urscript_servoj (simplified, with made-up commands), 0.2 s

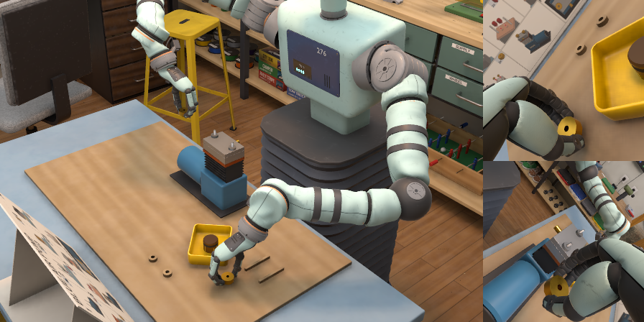R joints 113 74 -104 115 153 -54 -43, 418 -131 1016, 0 0 -100, -12 99 -1, 21, tips 13 23 104, 18 57 105, 3 57 105. L joints 42 50 -35 96 61 -74 53, 572 240 826, 1 0 -100, -98 19 -1, 21, tips 13 -22 104, 17 -55 105, 3 -56 105. Torso joints 230. Base. Camera 1161 1010 1767, -53 -65 -55, -78 63 1
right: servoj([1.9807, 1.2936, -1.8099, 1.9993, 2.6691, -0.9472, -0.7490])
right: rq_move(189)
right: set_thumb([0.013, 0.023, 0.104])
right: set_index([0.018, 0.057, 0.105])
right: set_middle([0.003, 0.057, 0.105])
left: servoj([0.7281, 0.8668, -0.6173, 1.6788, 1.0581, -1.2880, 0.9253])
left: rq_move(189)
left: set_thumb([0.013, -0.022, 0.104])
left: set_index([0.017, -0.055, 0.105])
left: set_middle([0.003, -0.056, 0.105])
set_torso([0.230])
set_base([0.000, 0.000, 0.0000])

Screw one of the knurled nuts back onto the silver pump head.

right: servoj([1.8635, 1.1190, -1.5570, 1.8698, 2.7866, -1.2578, -0.8159])
right: rq_move(236)
right: set_thumb([0.014, 0.037, 0.100])
right: set_index([0.018, 0.047, 0.102])
right: set_middle([0.004, 0.052, 0.103])
left: servoj([0.7301, 0.8717, -0.6140, 1.6876, 1.0634, -1.2951, 0.9305])
left: rq_move(236)
left: set_thumb([0.014, -0.037, 0.100])
left: set_index([0.017, -0.046, 0.102])
left: set_middle([0.003, -0.052, 0.103])
set_torso([0.228])
set_base([0.000, 0.000, -0.0001])
